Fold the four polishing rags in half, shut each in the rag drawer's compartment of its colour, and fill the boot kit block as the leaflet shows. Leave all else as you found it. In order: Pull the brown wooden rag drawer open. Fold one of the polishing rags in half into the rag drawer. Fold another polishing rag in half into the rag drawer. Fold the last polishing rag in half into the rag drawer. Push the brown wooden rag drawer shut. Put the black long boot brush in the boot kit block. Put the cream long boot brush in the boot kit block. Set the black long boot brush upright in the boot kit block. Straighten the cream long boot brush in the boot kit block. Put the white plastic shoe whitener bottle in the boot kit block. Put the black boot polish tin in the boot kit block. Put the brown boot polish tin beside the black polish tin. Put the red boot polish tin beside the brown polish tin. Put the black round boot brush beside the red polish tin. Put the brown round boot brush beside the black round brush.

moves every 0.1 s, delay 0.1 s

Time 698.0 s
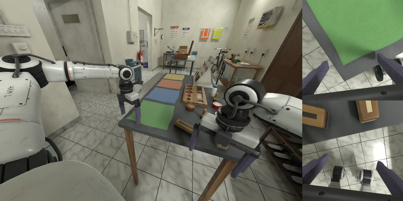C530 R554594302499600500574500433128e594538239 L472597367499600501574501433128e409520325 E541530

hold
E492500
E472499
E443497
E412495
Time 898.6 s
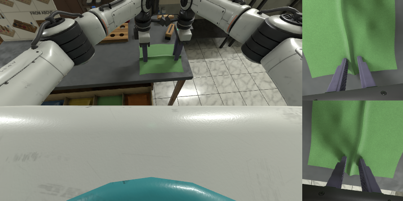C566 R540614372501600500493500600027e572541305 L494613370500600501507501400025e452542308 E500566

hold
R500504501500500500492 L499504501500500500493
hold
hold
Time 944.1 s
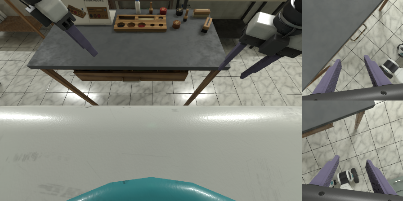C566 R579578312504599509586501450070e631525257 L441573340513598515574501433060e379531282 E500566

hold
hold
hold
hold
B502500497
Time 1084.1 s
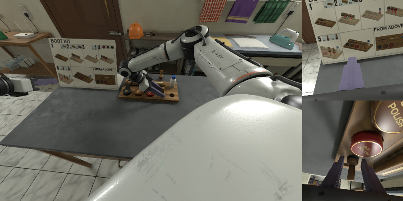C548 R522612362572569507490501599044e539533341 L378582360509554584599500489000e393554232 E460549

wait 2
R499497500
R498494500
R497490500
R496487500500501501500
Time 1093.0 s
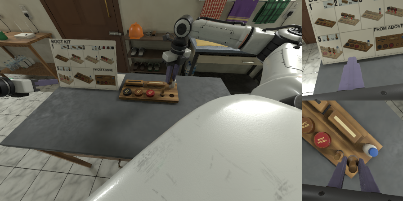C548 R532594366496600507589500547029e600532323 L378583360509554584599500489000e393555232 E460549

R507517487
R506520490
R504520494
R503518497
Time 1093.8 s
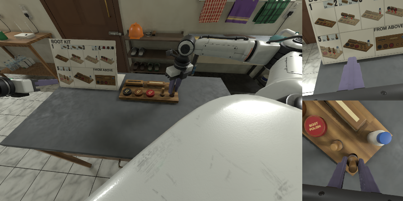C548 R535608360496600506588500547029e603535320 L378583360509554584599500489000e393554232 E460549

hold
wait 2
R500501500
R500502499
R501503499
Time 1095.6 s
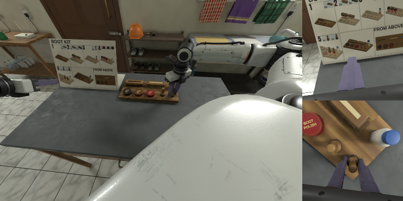C548 R535614360496600506588500547029e603536321 L378583360509554584599500489000e393555232 E460549

R501503500
R500500500
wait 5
R500500500500500500515
R500500500500500500511
hold
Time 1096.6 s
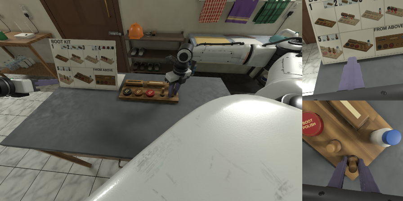C548 R535614360496600506588500547029e603536321 L378583360509554584599500489000e393555232 E460549

hold
hold
hold
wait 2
R501496500
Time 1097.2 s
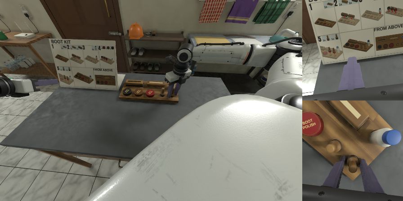C548 R535614360496600506588500547040e603536321 L378583360509554584599500489000e393555232 E460549

R501492500 L500499499500500500514
R500487499 L500498497500500500509
R499482500500500500504 L500497496500500500518
R499476500 L501496495
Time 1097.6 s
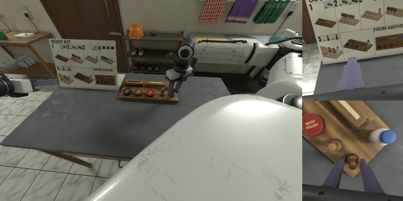C548 R535609360496600506588500547040e604535320 L378582359509554584599500489012e392554231 E460549

R499472500500500500507 L501496495500500500518
R497471498501501500500 L501496494
R494472494501502500518 L501495492500500500514
R490475491502504501500 L500494490
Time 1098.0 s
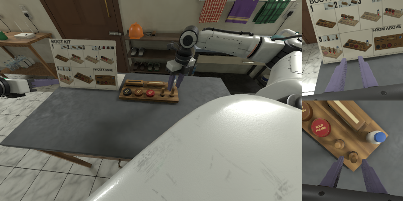C548 R534596358496600508589500545058e604534320 L378580356509554584599500489044e390554227 E460549

R486480488502505501516 L501493490500500500515
R481484485503507501500 L501493489
R478487483504508501517 L502493489500501500515
R477488481504508501500 L502492488
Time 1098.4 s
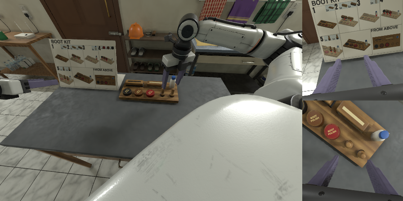C548 R526588352496599513593499536092e600532323 L379577351509554584599500489074e387554222 E460549

R476488480504508502515 L502491488500500500513
R477488480504508502500e484488511 L502492488
R479489481504508502510e482486510 L502493488500500500509
R482492485503506501500 L501494490
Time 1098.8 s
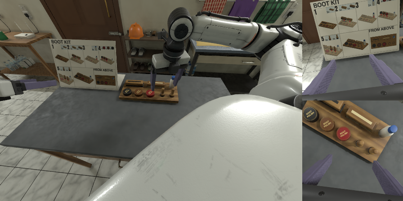C548 R515583344495598521597500524117e593527328 L379573346509554584599500489096e385553216 E460549

R486494489502505501503 L500495493500500499503
R490495492501503501500 L501496496
R494497494501502501500 L501498497
hold
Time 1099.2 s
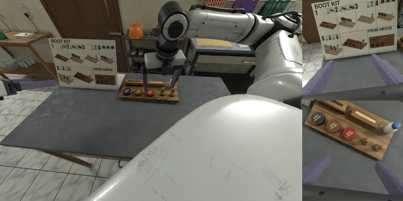C548 R511580340496597524598500518120e588524331 L380571343509554584599500489099e384553214 E460549

hold
R500500500
hold
hold
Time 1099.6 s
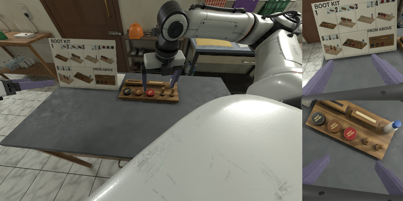C548 R510580340495597524598500518120e588523331 L380571343509554584599500489099e384553214 E460549

hold
hold
hold
hold
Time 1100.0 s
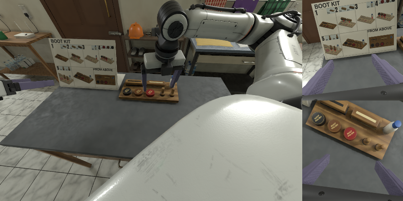C548 R510580340495597524598500518120e588523331 L380571343509554584599500489099e384553214 E460549

done
